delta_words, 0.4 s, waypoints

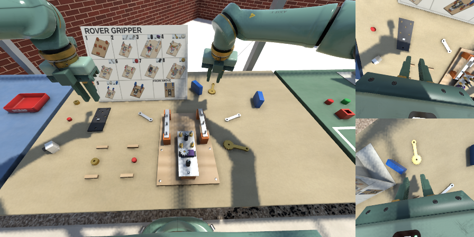R 150 316 465, 6 97 25, 97 0 -22, 30. L -280 280 311, 0 100 0, 100 0 3, 21. Base. Camera 431, 0 78 62, 100 0 0

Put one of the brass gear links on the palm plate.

R right 31 down 34 away 75 tipaway 5 cw 3 tipright 1 L right 0 tipaway 0 B500500500
